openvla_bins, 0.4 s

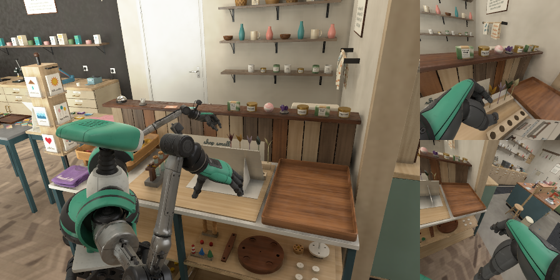R 16 140 804, -3 79 61, 96 -15 24, 96, tips 15 -12 123, 21 106 124, 4 106 125, -13 107 122, -28 104 102. L 47 -73 1703, 64 77 -2, -54 43 -72, 13, tips 15 -27 125, 15 -66 126, 6 -43 74, -10 -41 66, -22 -39 59. Base. Camera 924, -5 -92 -40

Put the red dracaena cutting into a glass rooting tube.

128 128 128 128 128 128 255 128 128 128 128 128 128 128 128 128 128 128 128 128 128 128 137 165 199 92 70 71 9 128 125 127 128 130 127 128 128 128 128 128 128 128 128 128 128 128 128
